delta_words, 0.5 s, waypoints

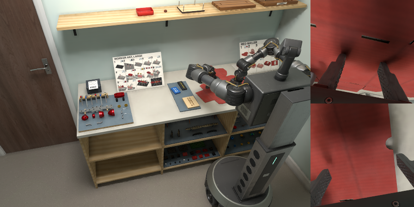R 657 1200 1490, -4 100 7, 44 8 -89, 110. L 558 1219 1599, 53 81 26, -43 0 90, 55. Base. Camera 2037, 0 66 75, 100 0 0

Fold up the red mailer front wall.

R right 2 down 21 near 2 tipaway 0 L right 1 down 18 near 1 tipnear 1 tipleft 1 open 1 B500500501
